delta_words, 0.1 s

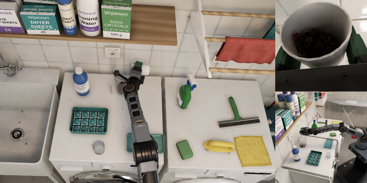R 72 1217 857, 20 25 95, 10 -97 23, 66. Camera 1424, 5 86 51, 100 -6 0

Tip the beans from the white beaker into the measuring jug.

R left 1 ccw 1 tipright 2 close 5
